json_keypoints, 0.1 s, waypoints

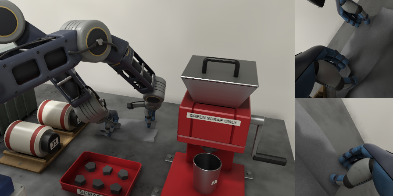R 847 -325 13, 0 0 -100, 93 36 0, 31, tips 13 17 104, 18 61 105, 4 61 105, -10 62 102. L 734 -220 25, 19 4 -98, -98 -1 -19, 31, tips 13 -17 104, 18 -61 105, 3 -61 105, -11 -62 102. Camera -31 -596 580, 85 27 -45, 30 -95 1
{"right": {"points": [847.0, -325.4, 133.1, 823.1, -334.4, 13.0, 870.8, -316.1, 13.1], "thumb": [12.7, 17.5, 104.5], "index": [17.8, 60.8, 105.2], "middle": [3.5, 61.4, 105.3], "ring": [-10.2, 62.1, 101.9]}, "left": {"points": [711.8, -224.5, 142.4, 708.9, -220.1, 19.8, 759.2, -219.3, 29.4], "thumb": [12.5, -17.3, 104.2], "index": [17.8, -61.3, 105.4], "middle": [3.4, -60.9, 105.3], "ring": [-10.8, -62.3, 102.4]}}

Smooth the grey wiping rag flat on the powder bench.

{"right": {"points": [846.6, -325.8, 130.1, 822.6, -334.8, 10.1, 870.5, -316.5, 10.2], "thumb": [12.8, 16.8, 104.7], "middle": [3.5, 60.8, 105.5], "ring": [-10.2, 61.9, 101.8]}, "left": {"points": [730.2, -214.2, 139.6, 726.7, -209.7, 16.9, 777.5, -209.2, 26.4], "thumb": [12.6, -17.2, 104.2], "index": [17.9, -61.0, 105.4], "middle": [3.4, -61.1, 104.6], "ring": [-10.9, -62.1, 102.4]}}
